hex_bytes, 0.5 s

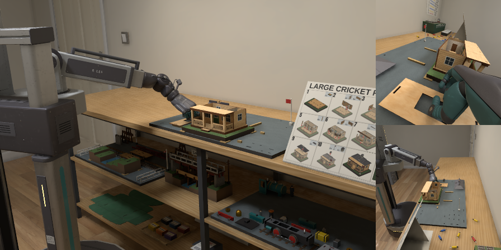R 6 514 1929, 32 90 29, 68 0 -73, 7, tips 18 29 104, 18 66 105, 6 36 87, -9 31 78, -19 32 70. Base. Camera 550, -1 27 96, 100 5 0

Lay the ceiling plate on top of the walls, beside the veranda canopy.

7F781485E800800800ED8800800800800800800800800800800800800800800800800800800
